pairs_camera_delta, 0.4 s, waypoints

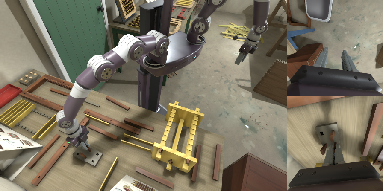R -308 270 789, 14 75 64, 38 -64 66, 7. L 631 -229 976, -2 66 75, 77 -47 43, 44. Base. Camera 845, 2 -66 -75

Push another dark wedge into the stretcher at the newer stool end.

R: position x=+7 y=-51 z=-55 rotation rx=+0.0 ry=+0.8 rz=+0.8 grip=-7 | L: position x=+0 y=+0 z=+0 rotation rx=+0.0 ry=-0.1 rz=+0.0 | base forward=+0 left=+0 turn_left=+0.0
